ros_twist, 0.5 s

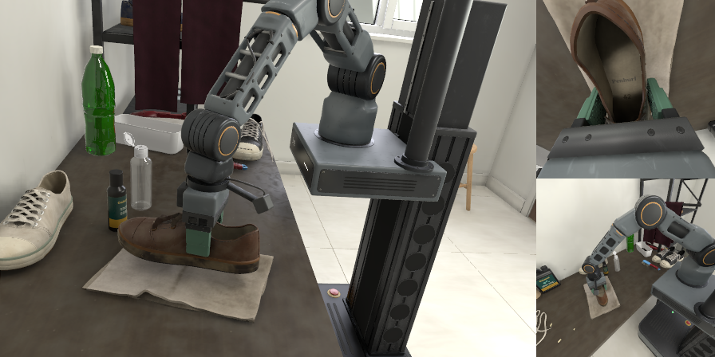R 414 394 85, 0 0 -100, 29 96 0, 62. Camera 428 1039 498, -16 -90 -41, -99 12 12

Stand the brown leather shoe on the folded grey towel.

twist: {linear: {x: 0.000, y: 0.001, z: -0.059}, angular: {x: 0.00, y: 0.01, z: 0.00}}
gripper: {position: 0.052}
